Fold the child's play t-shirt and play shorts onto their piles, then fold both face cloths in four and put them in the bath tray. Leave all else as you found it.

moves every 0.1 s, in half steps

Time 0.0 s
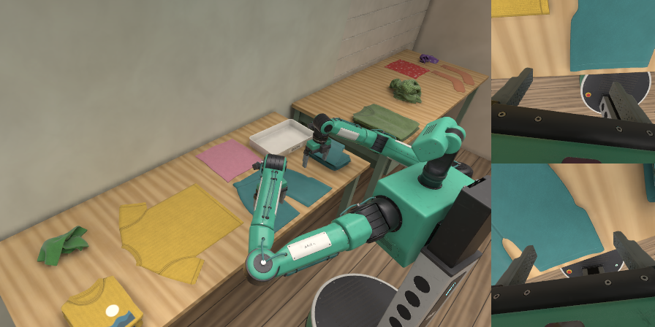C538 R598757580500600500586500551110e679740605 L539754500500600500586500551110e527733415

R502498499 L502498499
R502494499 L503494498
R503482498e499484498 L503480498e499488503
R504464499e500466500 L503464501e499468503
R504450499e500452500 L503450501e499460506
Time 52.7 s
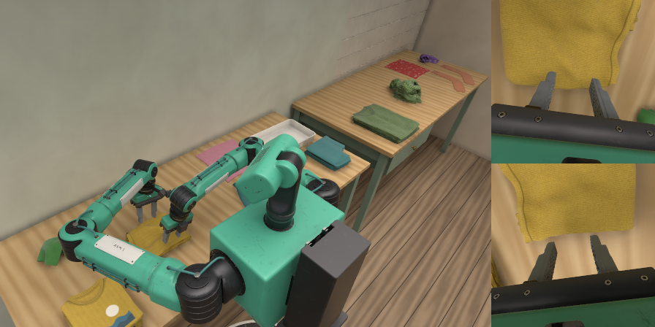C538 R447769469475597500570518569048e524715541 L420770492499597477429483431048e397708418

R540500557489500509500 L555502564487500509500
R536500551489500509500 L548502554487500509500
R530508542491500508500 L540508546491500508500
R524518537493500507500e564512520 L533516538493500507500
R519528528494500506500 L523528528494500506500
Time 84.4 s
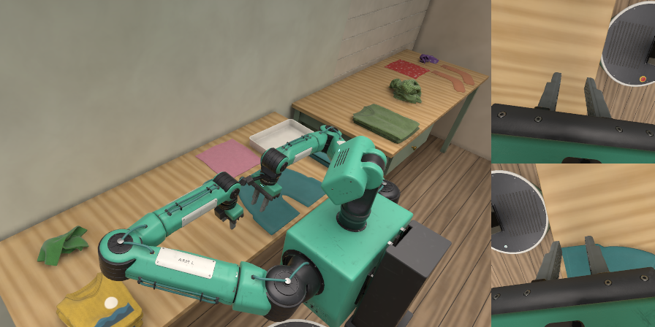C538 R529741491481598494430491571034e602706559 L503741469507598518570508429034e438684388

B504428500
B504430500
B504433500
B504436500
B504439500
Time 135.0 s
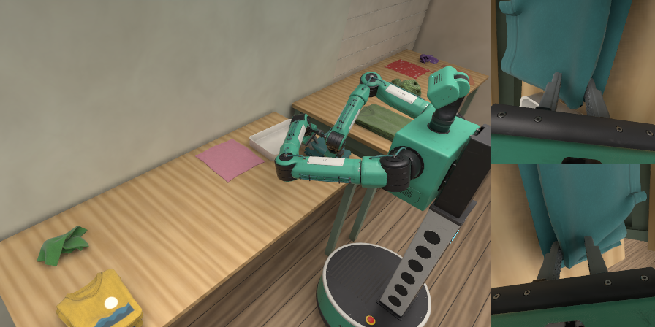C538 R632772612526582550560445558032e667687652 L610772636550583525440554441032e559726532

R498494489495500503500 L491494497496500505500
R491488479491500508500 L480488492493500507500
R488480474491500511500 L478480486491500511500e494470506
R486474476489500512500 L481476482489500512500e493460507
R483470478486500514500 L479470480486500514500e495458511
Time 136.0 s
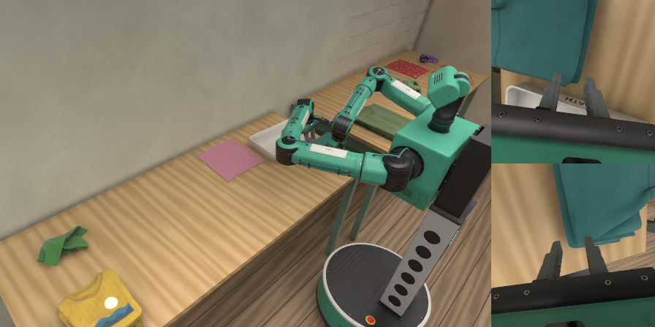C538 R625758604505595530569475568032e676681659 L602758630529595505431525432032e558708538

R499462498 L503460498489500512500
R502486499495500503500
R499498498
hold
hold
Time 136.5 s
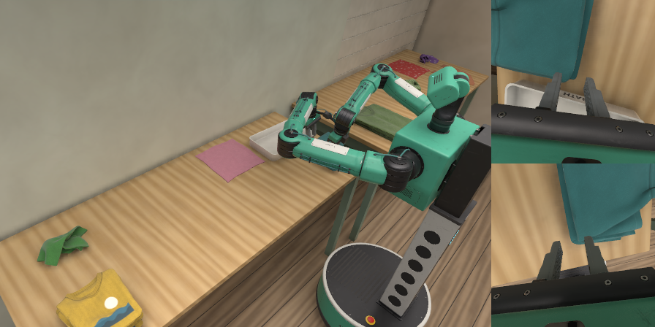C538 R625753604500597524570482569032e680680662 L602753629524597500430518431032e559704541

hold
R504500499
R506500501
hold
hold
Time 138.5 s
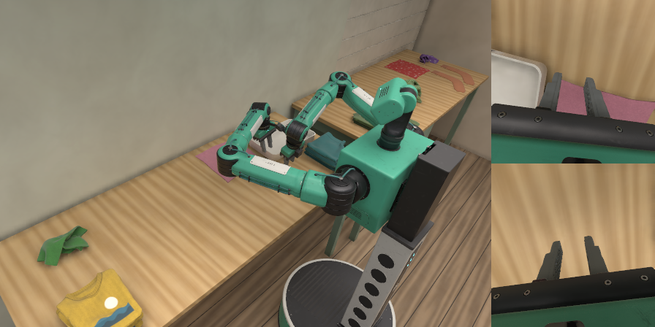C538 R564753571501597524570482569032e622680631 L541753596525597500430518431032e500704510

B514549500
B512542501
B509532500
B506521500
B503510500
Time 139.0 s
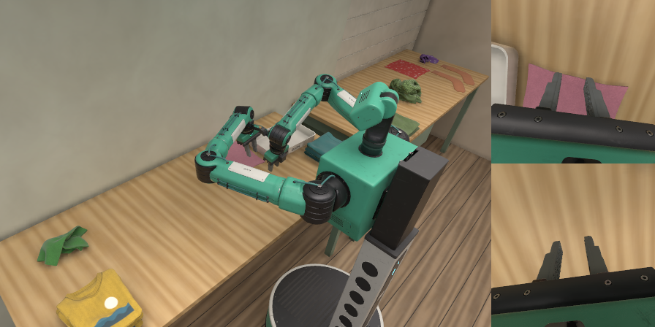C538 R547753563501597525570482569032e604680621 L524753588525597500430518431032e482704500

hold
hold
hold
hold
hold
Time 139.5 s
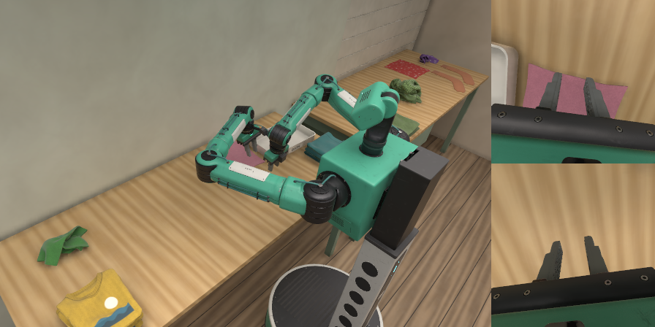C538 R548753563500597524570482569032e603680621 L524753588524597500430518431032e482704499

hold
hold
R510498529496486501510 L482500498498486504510
R515498562493470500500 L461500495494470506500
R520500580490464499500 L450502497493462507500
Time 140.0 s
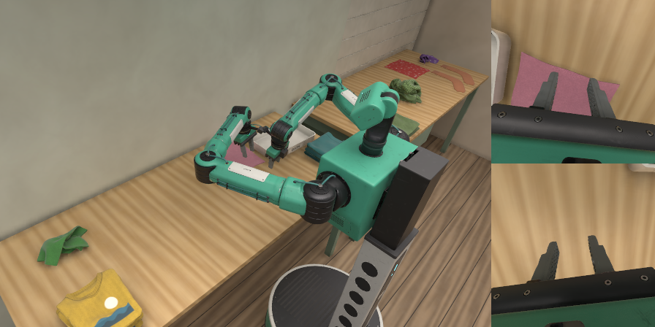C538 R549753571497598521560485579042e610681625 L519754587522598501440514422042e481703498

R519504579490464499500 L450504497493464507500
R512506576491464501500 L453506498496464508500
R504506572491464501500 L456506498496464508500
R499502570492464498500e562510524 L458506502493462507500e503490501
R495502568492466498500 L459508503493464507500
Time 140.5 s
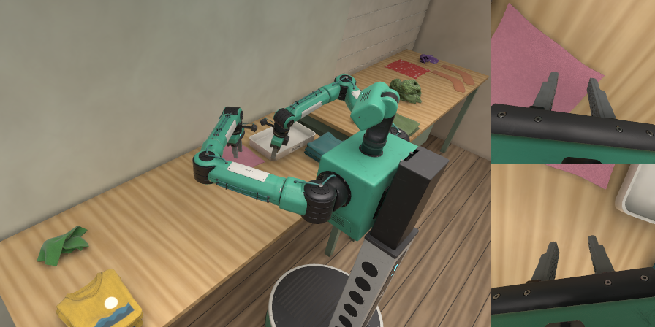C538 R551755591493599510531492595042e630685635 L507756588515599501468506405042e480702495

R491500566491466501500 L460508505494464509500
R489500560491464501500 L462510504494464509500
R482502555493464500500 L464510507494464506500
R473506554494464499500 L466512511494464506500
R466510557496464498500 L464514512497464507500
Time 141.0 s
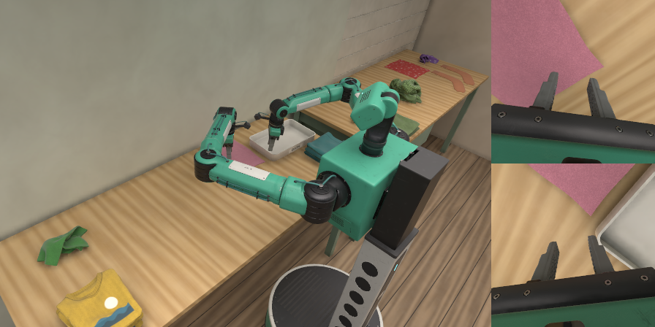C538 R546756607492600500500500600042e637689638 L497759590509600500501500400042e480701497

R459514558499462496500e475512495 L464516514499462506500
R453516560502462496500e460514491 L461520517499462506500
R448520563502462496500e453518488 L460522519499462506500
R445528565502462496500e446522483 L464526519499462506500
R441532566503462498500 L469528518498464504500e515512526
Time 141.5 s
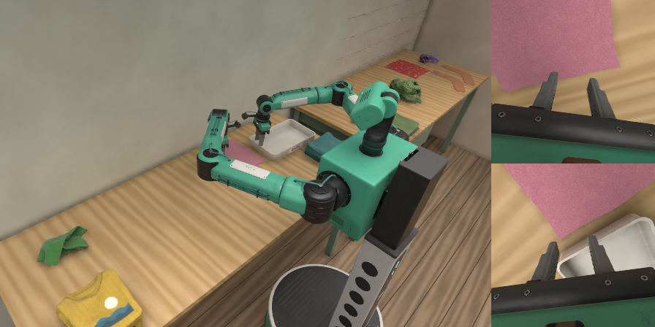C538 R534761622496600498469500595042e628693636 L488764595505600501532499405042e482703501

R445534558503462498500 L469528515498464504500e515508526
R453534553503464498500 L475524517499462506500
R461538543503462498500 L481530515499462506500
R467536534503464498500 L484530513499464506500
R477536523503472498500 L488532508501472504500
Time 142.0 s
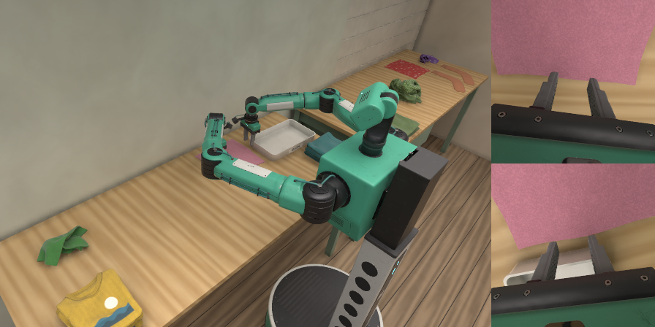C538 R521772636500600499437501578042e615700630 L481774600501600499563499423042e486706507

R484538513502480499500 L492532506501482502500
R492540506503488501500 L495532503501488502500
R497540502503492501500 L498530504500492500500
R498526501 L501518502500496500500
R500508500500498500500
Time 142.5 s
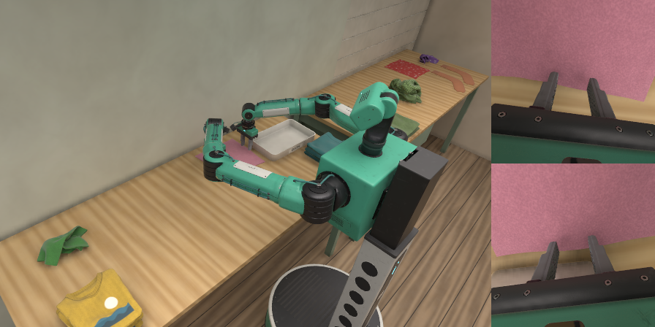C538 R519781638500600500430500572042e610707627 L479781601500600500570499428042e488711509

L501498497
L501498497
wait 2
L501498497
R501496497
hold
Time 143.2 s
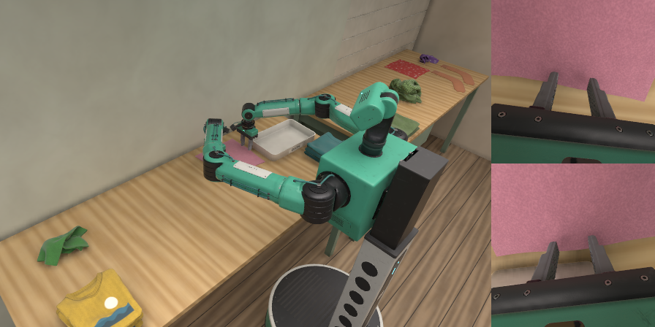C538 R519781638500600500430500572042e610707627 L479781601500600500570500428042e487711508

hold
hold
R500506500 L501506497
R498514501e489508491 L501514494
R500518500e484508491 L501520494
R500516500 L499520496
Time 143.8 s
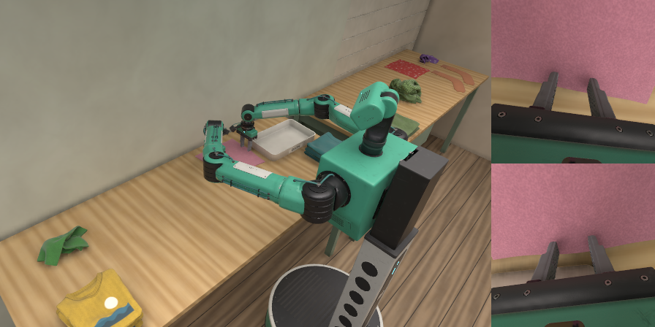C538 R519783638500600500430500572042e609707627 L479783600500600500570500428042e487712508

R503518501 L501520494
R503518501 L501516494
R504512499
L502508496
L501508497
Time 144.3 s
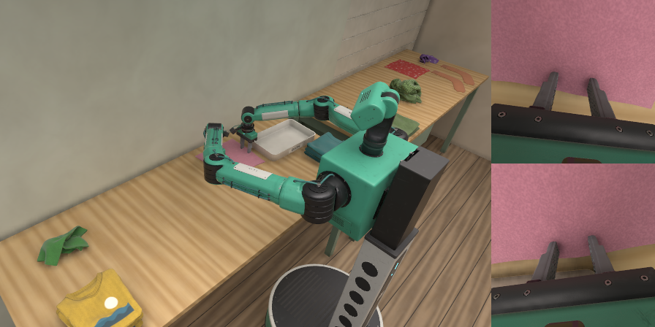C538 R519786638500600500430500572042e609709626 L479786600500600500570500428042e488714508

hold
R502506499500500500497 L501508497500500500497
hold
R504506499500500500497 L501506497500500500497
hold
R503506501499500498497 L501508497498500501497
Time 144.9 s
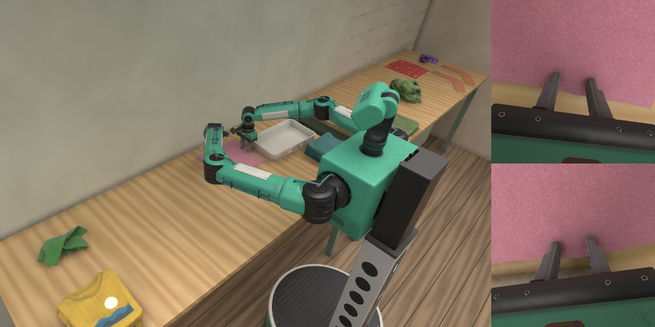C538 R519786638499600500430500572037e609709626 L479786600500600500570500428037e488714508

hold
R502508499500500500497 L501506497500500500497
hold
R504506499500500500497 L501508497500500500497
hold
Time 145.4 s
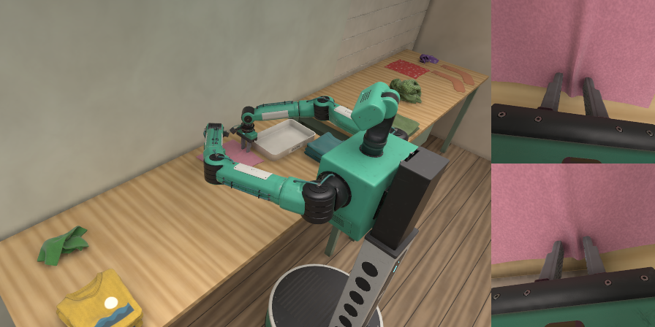C538 R519786638499600500430500572028e609709626 L479786600500600500570500428029e488714508

R504506499502500499497 L501506497499500498497
hold
R502508499499500498497 L501508497500500500497
hold
R502506499500500500497 L501506497498500501497
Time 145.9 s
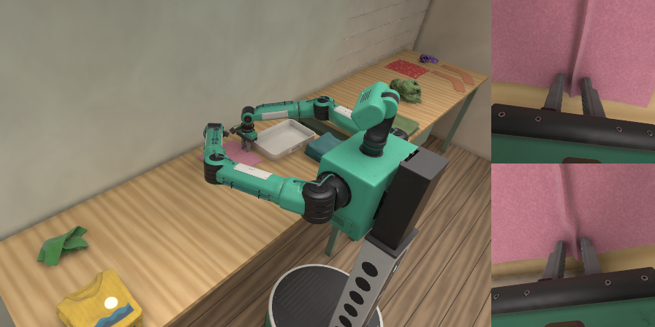C538 R519786638500600500430500572023e609709626 L479786600500600500570500428024e488714508

hold
R504508499500500500497 L501508497500500500497
hold
R504506499499500498497 L501506497500500500497
hold
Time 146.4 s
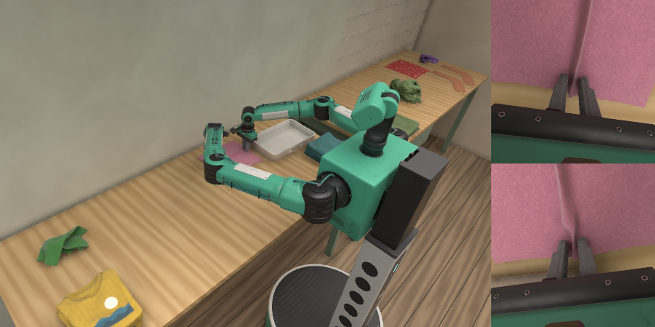C538 R519786638500600500430500572015e609709626 L479786600500600500570500428016e488714508

R503508501502500499497 L501508497500500500497
hold
R504506499500500500497 L501506497500500500497
hold
R504508499499500498497 L501508497500498500497
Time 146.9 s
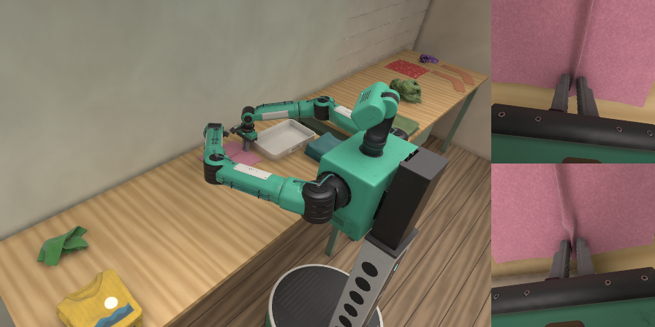C538 R519786638499600500430500572011e609709626 L479786600500600500570500428012e488714508

hold
R504506499502500499497 L501506497497500499497
hold
L501508497500500500500
hold
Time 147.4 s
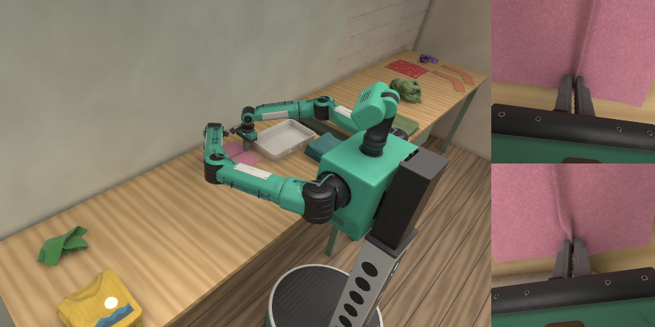C538 R519786638500600500430499571005e609709626 L479786600500600500570500428005e488714508

hold
R503508501499500498508
hold
hold
hold
hold
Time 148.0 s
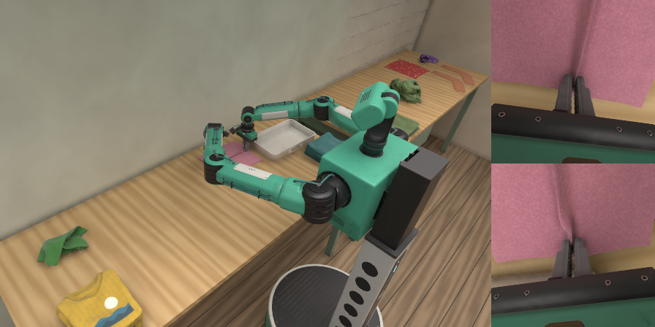C538 R519786638500600500430500571005e609709626 L479786600500600500570500428005e488714508

R504506499500500500492 L502506496500500500492
R506504501 L501504494
R504496499500500500497 L500498493497500499497
R504486499 L499486491
R501464497 L498462489500500500500e493476497
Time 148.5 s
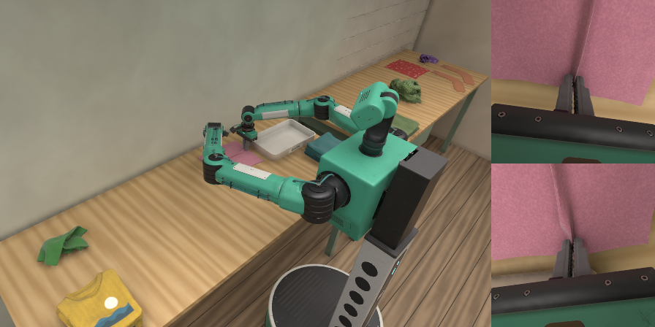C538 R519785638500600499430500571004e610709627 L479785599500600499570499428004e487713507

R498440494 L498440489
R496426493503502501500 L496428491501500502500
R496428493504502502500e500462500 L494428492502500503500
R494428492507500507500e506460506 L492426491507500507500
R494426492512500511500e514456507 L492424488512500511500
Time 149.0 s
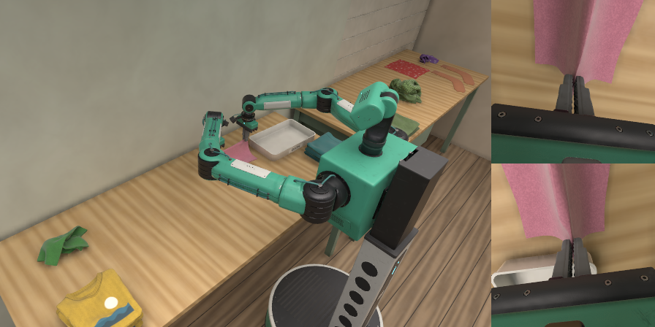C538 R517767637496600503430495572004e611699628 L477767597497600504570505428004e483704503

R495430489513500513500 L491428487514500514500
R497440485514500514500 L491438487514500514500
R502458484517500515500 L497458485516500516500
R503474483521500520500 L504476481518500519500e482482459
R511486476522500522500 L511486476522498522500e481484450
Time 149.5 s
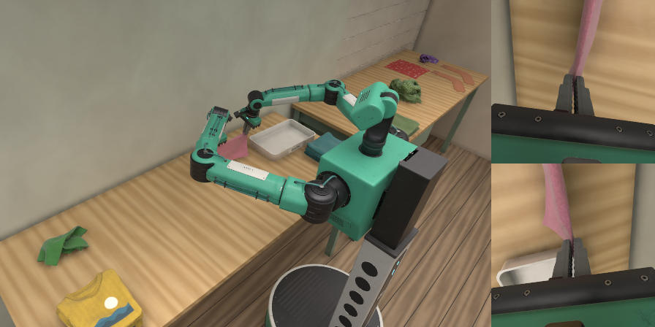C538 R517755633481596519433474569004e618690631 L476755593482597518567526431004e478696491

R514490471522500522500 L516492473522500522500
R513494479513500513500 L514498481514500514500
hold
hold
L500500500
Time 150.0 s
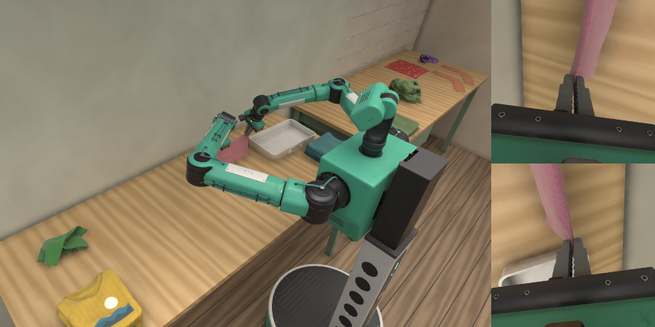C538 R518754630474593526435464567004e623688633 L478755590474593526565537434004e475695484

R502500499501500502500
R503498498
L502496496
hold
hold
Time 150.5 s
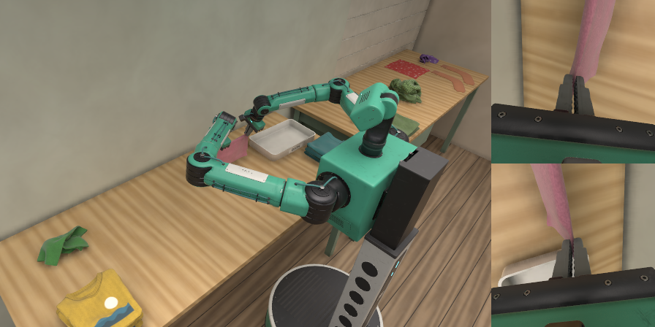C538 R518754630474593526435463567004e623688633 L478754590474593526565537434004e475695484

hold
hold
hold
hold
hold
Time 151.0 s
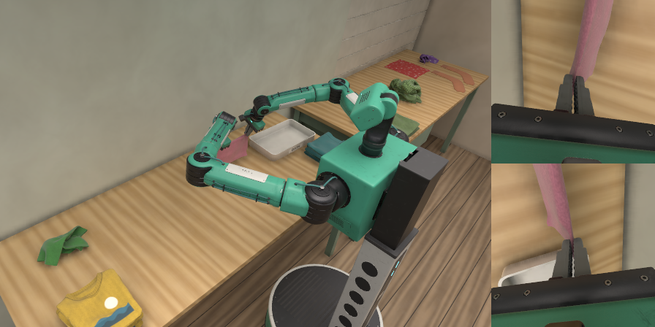C538 R518754630474593526435463567004e623689633 L478754590474593526565537434004e475695484

hold
hold
hold
hold
hold
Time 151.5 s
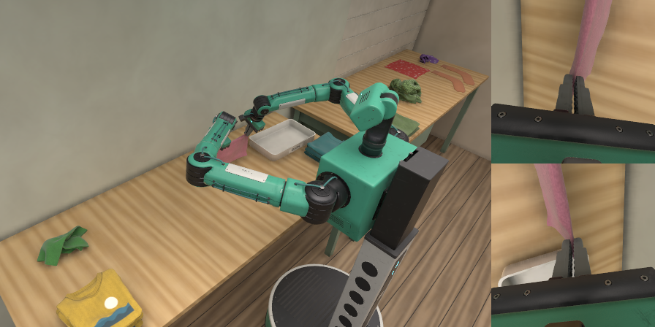C538 R518754630474593526435463567004e623689633 L478754590474593526565537434004e475695484

hold
hold
hold
hold
hold
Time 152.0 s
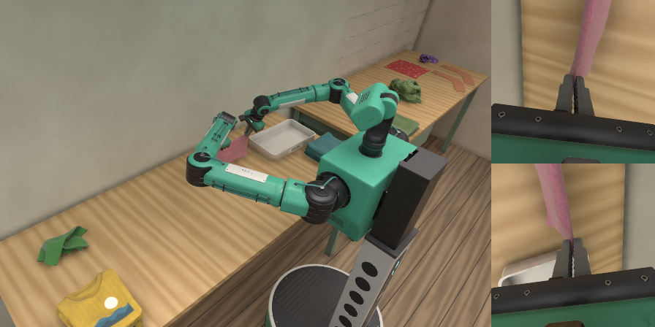C538 R518754630474593526435463567004e623689633 L478754590474593526565537434004e475695484

hold
hold
hold
hold
hold
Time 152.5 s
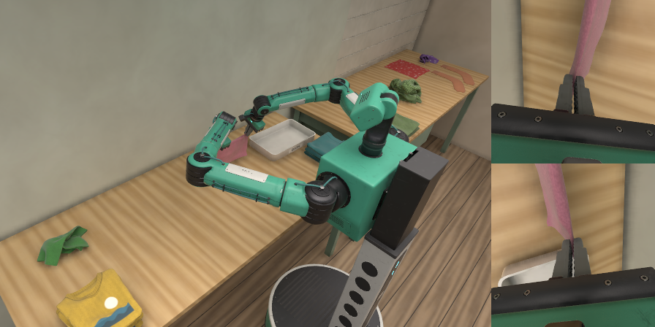C538 R518754630474593526435463567004e623689633 L478754590474593526565537434004e475695484

hold
hold
hold
hold
hold
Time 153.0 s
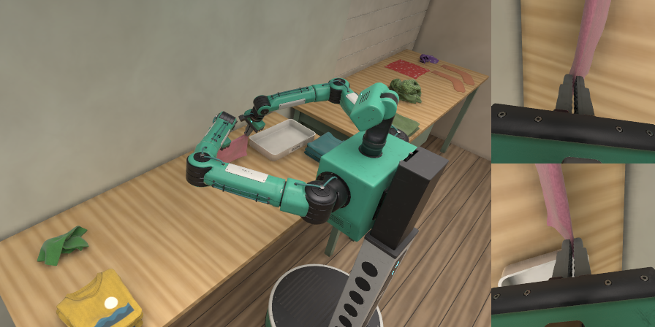C538 R518754630474593526435463567004e623689633 L478754590474593526565537434004e475695484

hold
hold
hold
R511510488504500502500 L511510488502500503500
R522522478505500504500 L521524477503500505500
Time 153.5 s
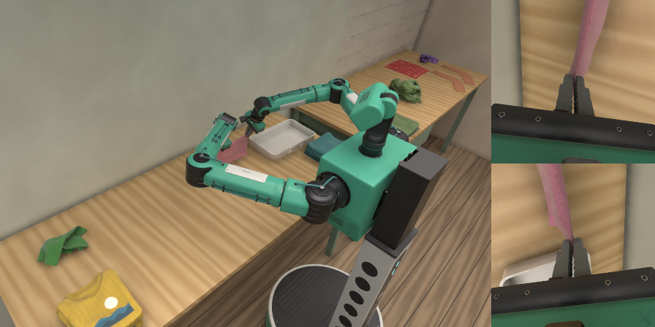C538 R519756628473592527436462566004e624689633 L479756589473592527565538434004e475695483

R527526472505500504500 L526526471505500504500
R528520470505500504500e511502505 L526520471505500504500
R531516467506500506500 L529516468506500506500
R536512467506500506500 L534512465506500506500
R538512467506500506500 L536510464504500507500
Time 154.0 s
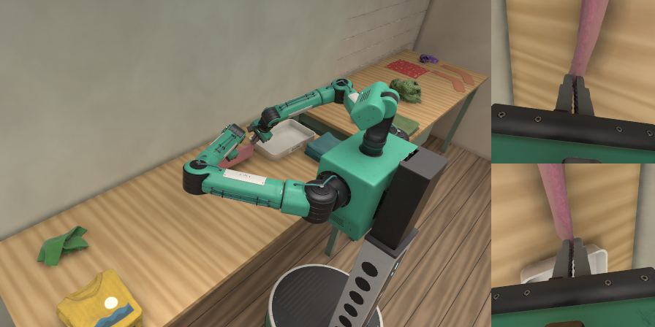C538 R527761620469590532437456564004e628690635 L487761581470590532563544436004e473698477

R535512470506500506500 L534510465504500507500
R535516470506500506500 L534514465506500506500
R532518469506500506500 L533518463506500506500
R532522469506500506500 L533520463506500506500
R532524469506500506500e504510502 L534520465504500507500
